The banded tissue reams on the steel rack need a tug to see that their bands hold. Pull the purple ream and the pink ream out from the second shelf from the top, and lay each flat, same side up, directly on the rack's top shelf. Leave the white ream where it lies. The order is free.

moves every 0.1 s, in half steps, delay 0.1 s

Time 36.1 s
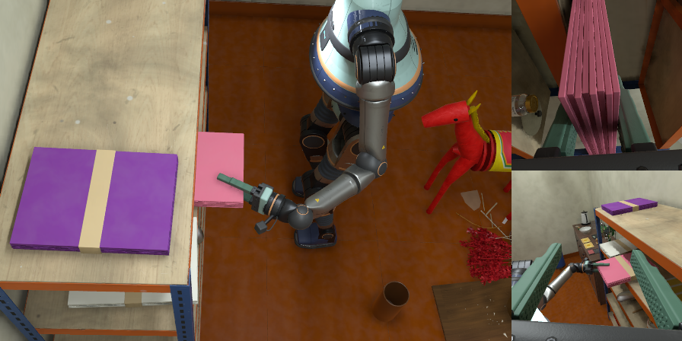C558 R550731587473507404406521528080e542791668 L506836452409497542503400500030e613845475

L594454501502500519500e551506541
L596454502503500523500
L596450502502498527500
L596446502502498531500
L596446502503500533500
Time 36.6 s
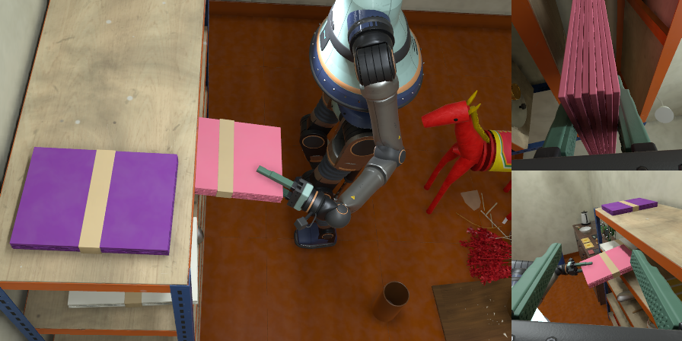C558 R550731587473507404406521528080e542791668 L532825452411482542520402501030e626846485

L594446501503500535500
L577438502503500533500
L561426503502500527500
L536412502502500519500e501500504
L516402499e499498487
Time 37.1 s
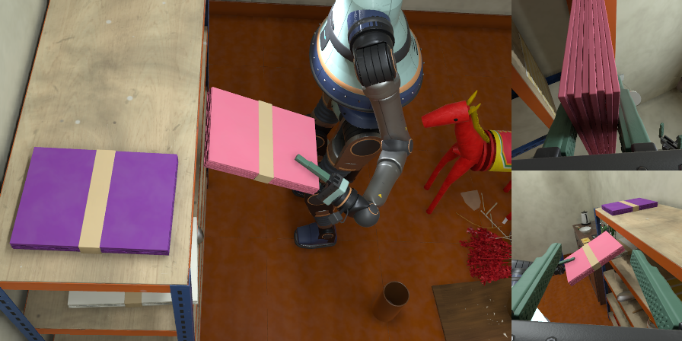C558 R550731587473507404406521528080e542791668 L550808452417463542541409500030e631845490

L502394498e501492474
L496396499e504488462
L482400500502500502500e500482451
L465410499501500496500e498476440
L447420499502500490500e495466425
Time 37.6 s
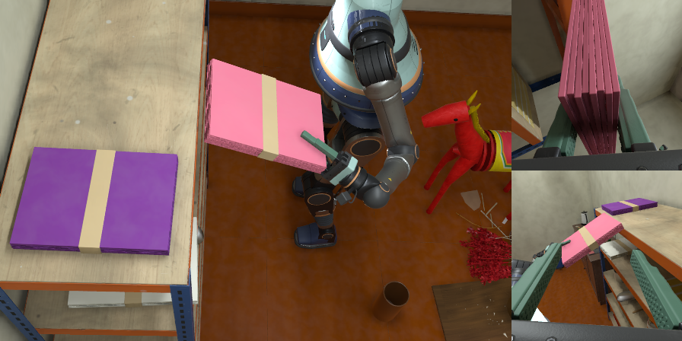C558 R550731587473507404406521528080e542791668 L546782452416466542538408500030e633839477

L433428498503500486500
L422436500501500484500
L418444499501500484500
L411454498501500486500
L405464494503500486500
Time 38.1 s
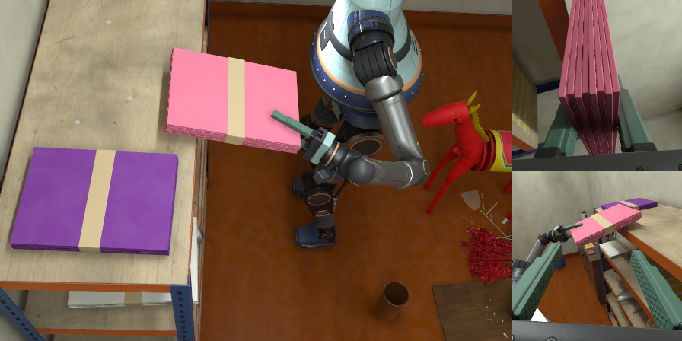C558 R550731587473507404406521528080e542791668 L525766453411482542520402500030e629821453

L401472494503498486500
L403478494502498488500
L411484496501500488500
L421492496500500490500
L446498495501498494500
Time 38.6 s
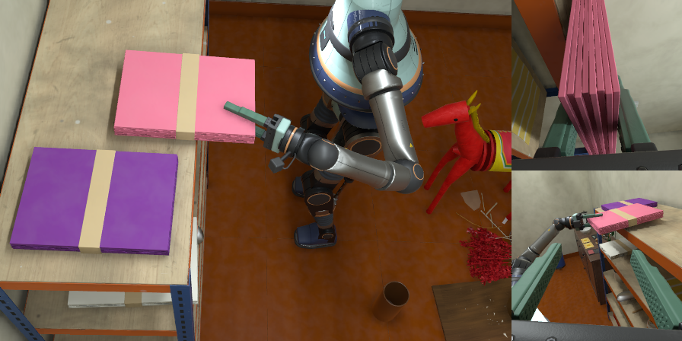C558 R550732587473507404406521528080e542791668 L500763453410498543503400500030e615801437

L471500494502498498500
L489498494
hold
L500494498502498509500
hold
